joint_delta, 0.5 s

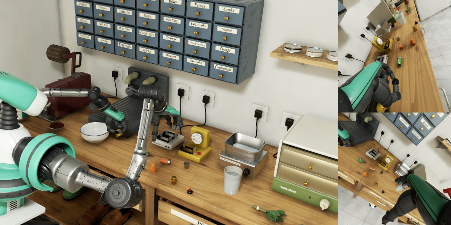R joints 26 83 40 105 88 -111 11, 367 -470 330, 0 0 -100, 100 0 0, 96, tips 15 -12 123, 21 106 124, 4 106 125, -13 107 122, -28 104 102. L joints 105 20 -92 78 98 -54 -5, 581 -68 100, 1 0 -100, -48 88 0, 7, tips 18 -31 107, 18 -62 108, 6 -45 65, -10 -42 57, -22 -42 52. Torso joints 205. Camera -702 -1159 1018, 76 48 -43, 54 -84 3

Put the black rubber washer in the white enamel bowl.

R501503500499502500500500 L496627509558524489450493t500498498i501505497m500500501r500500500l501501501 T499
